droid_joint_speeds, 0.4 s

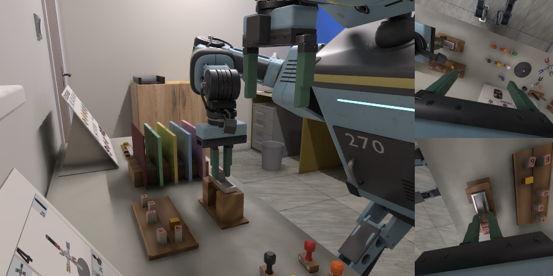R joints -31 129 64 130 99 -76 169, 405 -214 104, 0 0 -100, 100 -9 0, 19. L joints 141 9 -72 91 -71 110 -92, 432 -6 312, 0 0 -100, 0 100 0, 110. Torso joints 311. Base. Camera 735 349 365, -45 -86 -26, -89 46 -1

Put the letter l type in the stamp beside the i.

[0.00, 0.00, 0.00, 0.00, 0.00, 0.00, 0.00, 0.69, 0.00, 0.00, 0.00, 0.00, 0.00, 0.00, 0.00, 0.00, 0.000, 0.000, 0.000, 0.000]
